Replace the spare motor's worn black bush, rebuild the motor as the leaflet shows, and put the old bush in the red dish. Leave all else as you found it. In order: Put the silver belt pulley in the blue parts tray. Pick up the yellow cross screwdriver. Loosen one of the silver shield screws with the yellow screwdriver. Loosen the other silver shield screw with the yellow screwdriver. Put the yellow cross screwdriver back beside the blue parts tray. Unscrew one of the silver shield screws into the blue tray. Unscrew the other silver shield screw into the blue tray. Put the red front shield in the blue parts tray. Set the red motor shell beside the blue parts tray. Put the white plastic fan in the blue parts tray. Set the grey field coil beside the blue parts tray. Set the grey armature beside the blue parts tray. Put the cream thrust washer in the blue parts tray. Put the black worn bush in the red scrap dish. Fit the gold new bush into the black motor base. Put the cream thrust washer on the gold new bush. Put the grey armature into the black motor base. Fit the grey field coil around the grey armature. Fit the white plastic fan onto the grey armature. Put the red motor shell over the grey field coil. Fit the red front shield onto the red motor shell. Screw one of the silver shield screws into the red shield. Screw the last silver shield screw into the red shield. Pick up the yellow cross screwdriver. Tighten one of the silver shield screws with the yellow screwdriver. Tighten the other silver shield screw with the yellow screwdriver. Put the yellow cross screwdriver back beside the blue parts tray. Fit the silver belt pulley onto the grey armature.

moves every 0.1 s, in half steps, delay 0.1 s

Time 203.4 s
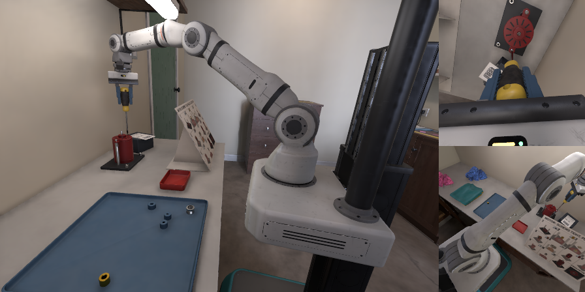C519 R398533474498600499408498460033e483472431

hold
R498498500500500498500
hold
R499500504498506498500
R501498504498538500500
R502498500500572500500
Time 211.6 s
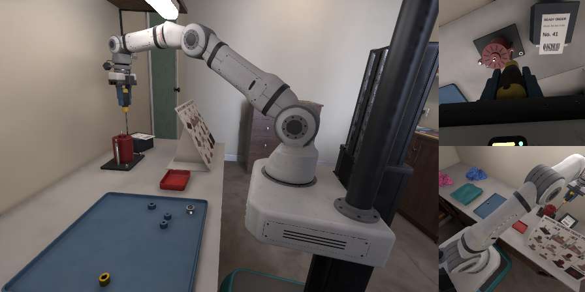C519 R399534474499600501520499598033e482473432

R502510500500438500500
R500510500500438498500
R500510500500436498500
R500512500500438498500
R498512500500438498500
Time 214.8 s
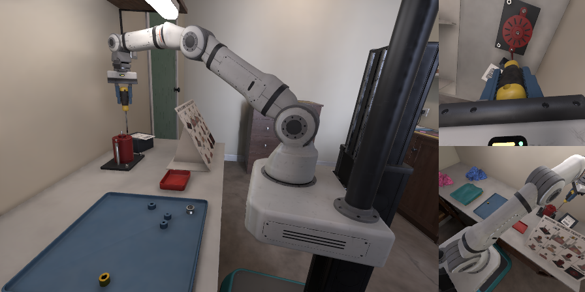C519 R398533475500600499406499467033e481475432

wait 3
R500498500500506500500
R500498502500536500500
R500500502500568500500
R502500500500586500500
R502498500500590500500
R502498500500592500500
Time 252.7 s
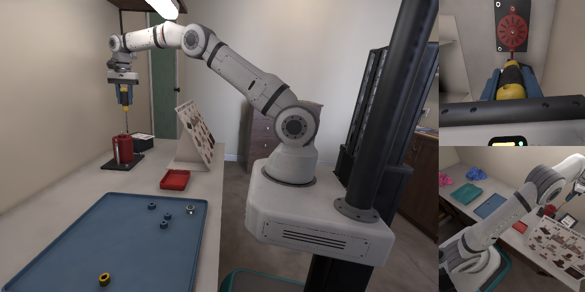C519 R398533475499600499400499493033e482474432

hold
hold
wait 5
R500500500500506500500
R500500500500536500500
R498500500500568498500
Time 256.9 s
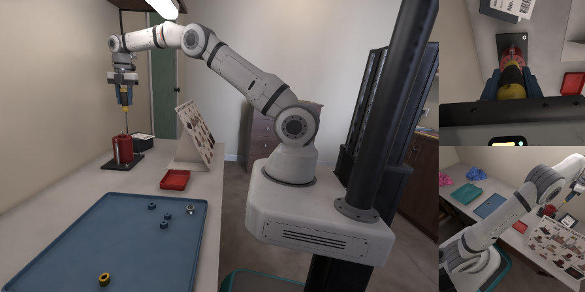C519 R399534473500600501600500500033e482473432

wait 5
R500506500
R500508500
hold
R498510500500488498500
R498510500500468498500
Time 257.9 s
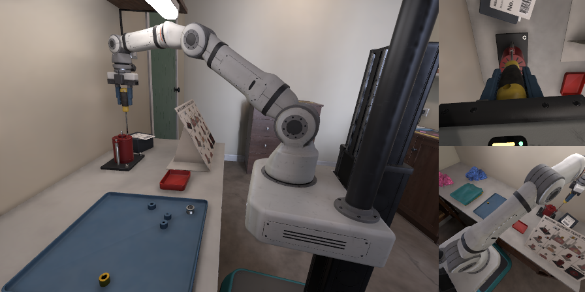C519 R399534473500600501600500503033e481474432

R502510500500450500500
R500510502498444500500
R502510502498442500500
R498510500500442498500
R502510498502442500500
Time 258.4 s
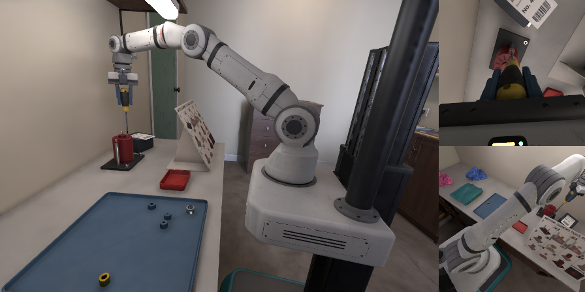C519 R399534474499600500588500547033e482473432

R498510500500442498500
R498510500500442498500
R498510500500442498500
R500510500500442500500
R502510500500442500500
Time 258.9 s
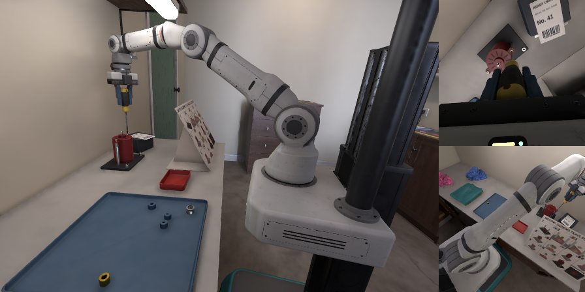C519 R399534474499600501555500584033e481474432

R502510500500442500500
R502510500500442500500
R498510500500442498500
R498510500500442498500
R498510500500442498500
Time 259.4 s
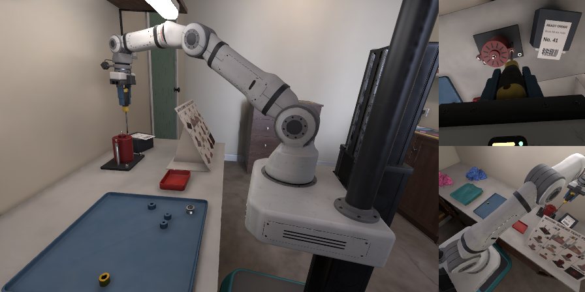C519 R399534474499600500508500600033e482473432

R502510500500442500500
R502510500500442500500
R502510500500442500500
R498510500500442498500
R498510500500442498500
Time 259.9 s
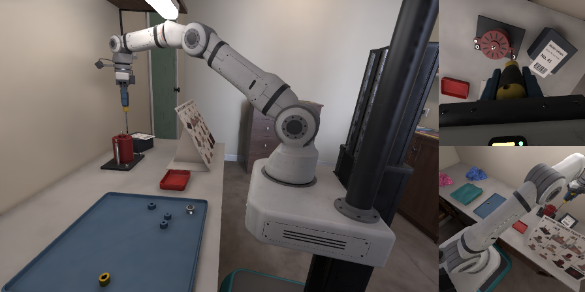C519 R399534474498600500459499591033e482473432

R498512500500442498500
R502510500500442500500
R502510500500442500500
R502510500500442500500
R498510500500442498500
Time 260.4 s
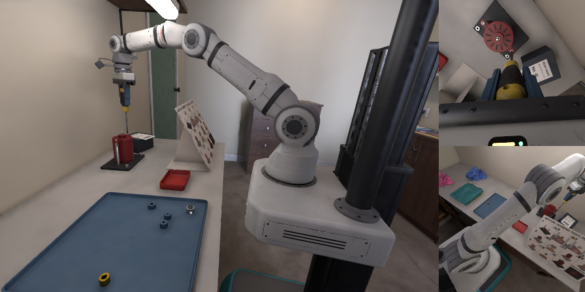C519 R399534475498600500420499560033e482473432

R498510500500442498500
R498510500500442498500
R500510500500442500500
R502510500500442500500
R502510500500442500500
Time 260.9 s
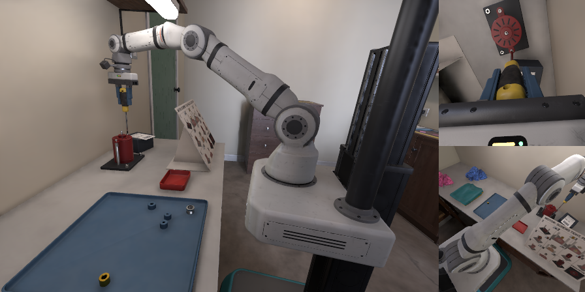C519 R398534475499600499401499514033e482474432

R498504500500456498500
R498500502498482498500
R498498502498502498500
R504498499500510502500
hold
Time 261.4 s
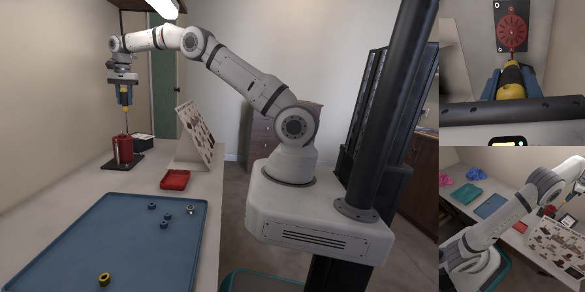C519 R398534475499600498400499499033e481474432

R500496500500504500500
R498494502
R500494502
R502494500
hold
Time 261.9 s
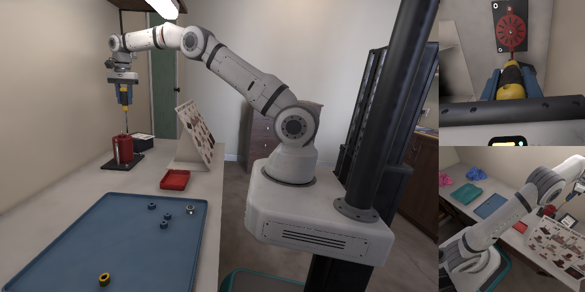C519 R398533475499600498400499501033e481474432

hold
hold
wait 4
R502498500
R502498500500506500500
R500498500500536500500
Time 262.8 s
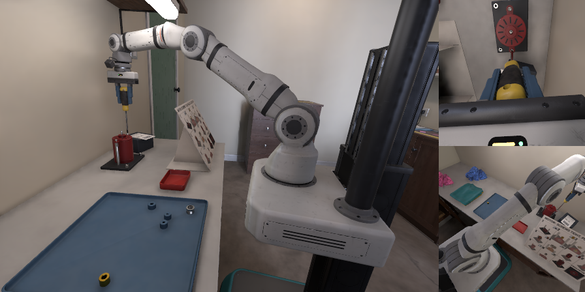C519 R398533475499600498400499501033e481474432

R500498500500568500500
R502498500500586500500
R500498500500590498500
R500498500500592498500
R498500500500592498500
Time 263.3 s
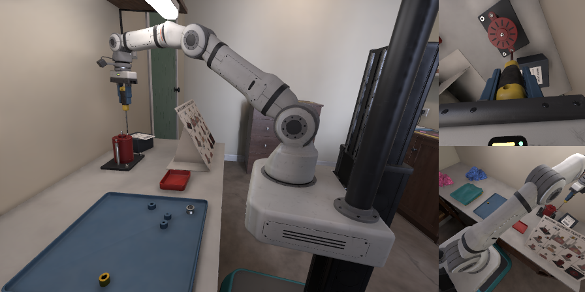C519 R399532475499600499420500560033e481474432

R500498500500590500500
R502498500500590500500
R502500500500592500500
R502500498500592500500
R502498498500590500500
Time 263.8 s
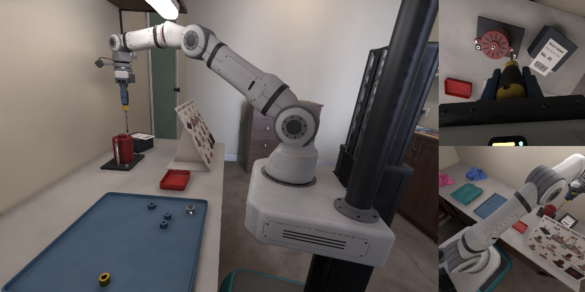C519 R399532475499600500487500599033e482473432

R498498500500590498500
R498500500500592498500
R502502500500592500500
R502498500500592500500
R502496500500590500500
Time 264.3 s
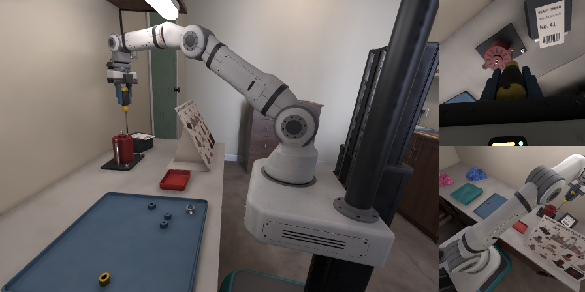C519 R399533474500600501562500578033e482473432

R500500500500590500500
R500500500500592500500
R502496500500592500500
R502498500500586500500
R500500500500556500500
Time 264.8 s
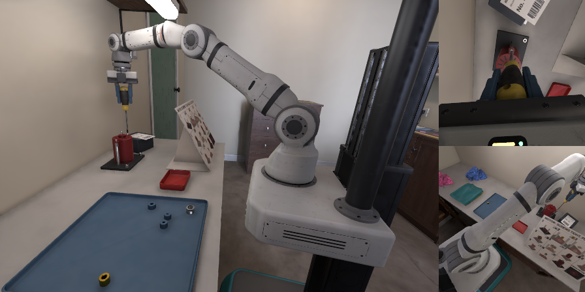C519 R399532473501600500600499510033e482474432

R502498498
hold
hold
hold
R500500500
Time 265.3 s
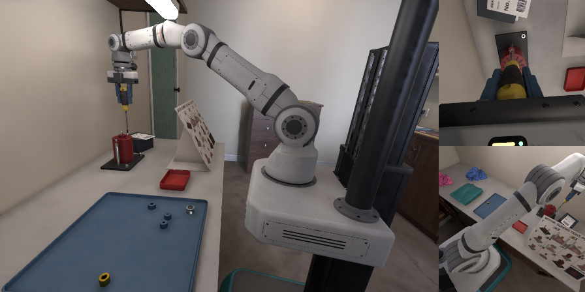C519 R399532473501600500600499493033e482473432

R500502500
R500504500
R500506500
R500506500
R500506500
hold
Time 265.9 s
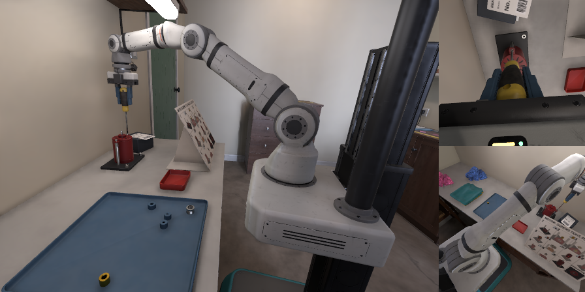C519 R398534473500600501600500493033e482473432

hold
R500504500
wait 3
R500506500
R500508500
hold
hold
R498510500500488498500
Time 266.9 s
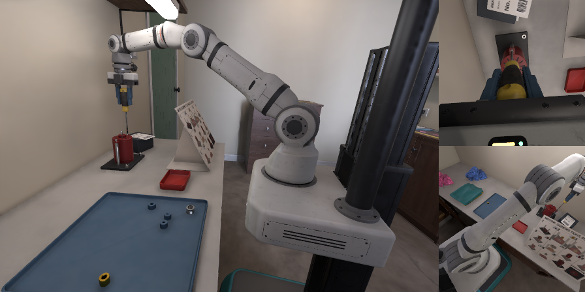C519 R398534473500600501600500493033e482473432

R502510500500468500500
R500510500500450500500
R500510502498444500500
R498510500500442498500
R498510500500442498500
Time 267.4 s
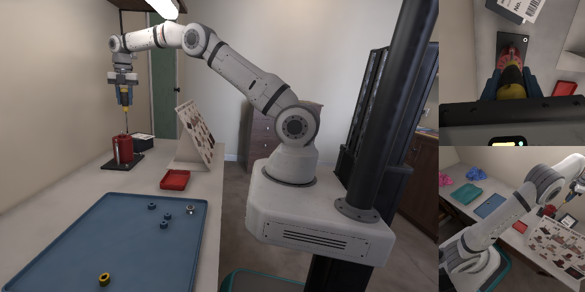C519 R399534473500600500596500526033e482473432

R500510500500442500500
R502510500500442500500
R500510500500442500500
R498510500500442498500
R498510500500442498500
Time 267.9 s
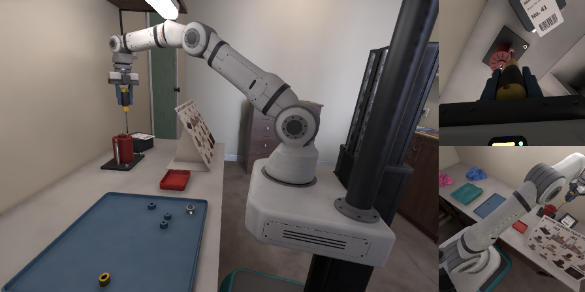C519 R399534473499600501572500570033e482473432

R502510500500442500500
R500510500500442500500
R498510500500442498500
R498510500500442498500
R500510500500442500500
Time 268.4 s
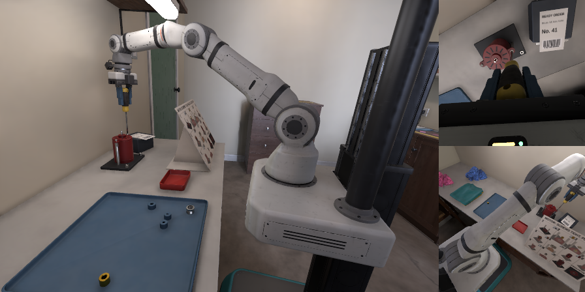C519 R399534474499600501529500596033e482473432

R500510500500442500500
R498510500500442498500
R498510500500442498500
R500510500500442500500
R500510500500442500500
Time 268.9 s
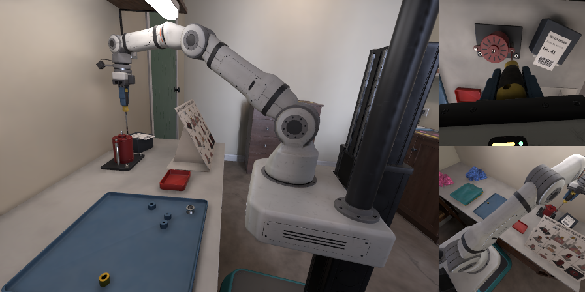C519 R399534474499600500480500598033e482474432

R500510500500442500500
R498510500500442498500
R500510500500442500500
R500510500500442500500
R500510500500442500500
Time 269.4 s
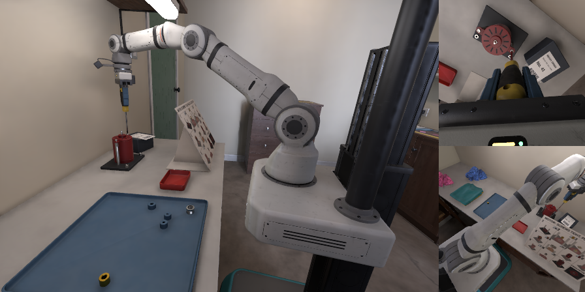C519 R399534474498600500435499576033e482473432

R498510500500442498500
R498510500500442498500
R500510500500442500500
R500510502498442500500
R501510504498442500500
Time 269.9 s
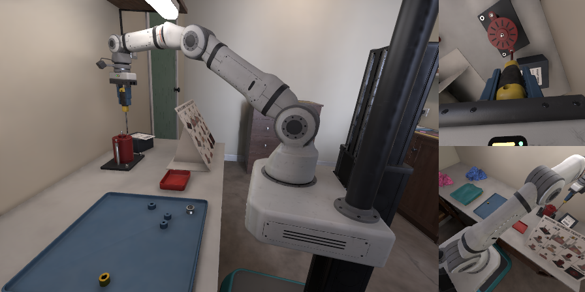C519 R399534475499600499406499535033e481474432

R500510500500442500500
R500504498502458500500
R500498498
R498498500500500498500
R500498502498508500500
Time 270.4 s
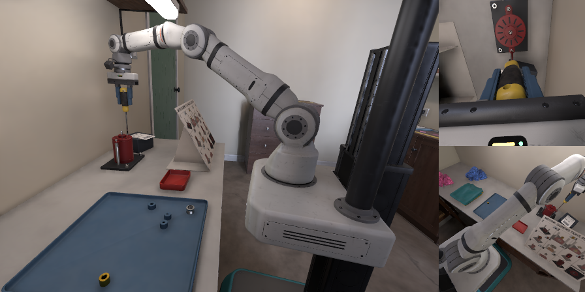C519 R398534475499600499400499503033e481474432

R500496500500508500500
R500494500
R502494500500502500500
R502494502
hold
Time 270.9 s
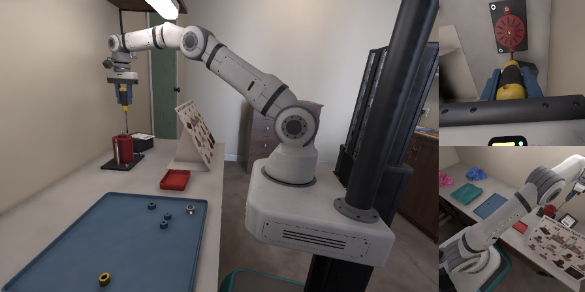C519 R398533475499600499400499508033e481474432

hold
hold
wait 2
R500498500
hold
R500498500500520500500
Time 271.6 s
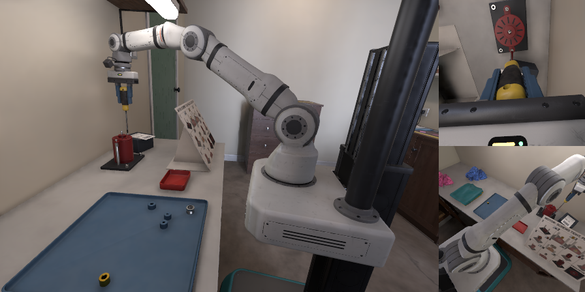C519 R398532475499600499400499508033e481474433

R502500500500554500500
R502500500500580500500
R502498500500590500500
R498498500500590498500
R498498500500590498500
